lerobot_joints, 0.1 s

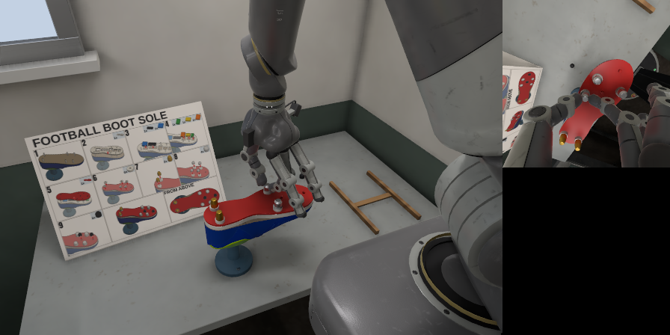R joints -64 27 -56 129 23 48 124, 453 97 195, 0 0 -100, -90 -43 0, 10, tips 0 -19 175, 30 110 168, 0 14 177, -30 110 168. Torso joints 807. Base. Camera -78 331 656, 76 -28 -59, -36 -93 -2
{"j1.pos": -63.6, "j2.pos": 27.2, "j3.pos": -56.3, "j4.pos": 128.7, "j5.pos": 22.8, "j6.pos": 47.7, "j7.pos": 124.3, "grip.pos": 6, "thumb_x.pos": 0.0, "thumb_y.pos": -19.0, "thumb_z.pos": 175.0, "index_x.pos": 30.3, "index_y.pos": 109.9, "index_z.pos": 168.1, "middle_x.pos": 0.0, "middle_y.pos": 14.1, "middle_z.pos": 177.2, "ring_x.pos": -30.3, "ring_y.pos": 109.9, "ring_z.pos": 168.1, "t1.pos": 807.3, "forward.pos": 0.0, "left.pos": 0.0, "turn_left.pos": 0.0}

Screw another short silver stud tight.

{"j1.pos": -67.4, "j2.pos": 30.4, "j3.pos": -61.4, "j4.pos": 128.8, "j5.pos": 27.2, "j6.pos": 50.1, "j7.pos": 139.2, "grip.pos": 0, "thumb_x.pos": 0.0, "thumb_y.pos": -14.7, "thumb_z.pos": 174.2, "index_x.pos": 30.3, "index_y.pos": 109.3, "index_z.pos": 168.9, "middle_x.pos": 0.0, "middle_y.pos": 11.4, "middle_z.pos": 176.1, "ring_x.pos": -30.3, "ring_y.pos": 108.9, "ring_z.pos": 168.5, "t1.pos": 807.3, "forward.pos": 0.0, "left.pos": 0.0, "turn_left.pos": 0.0}
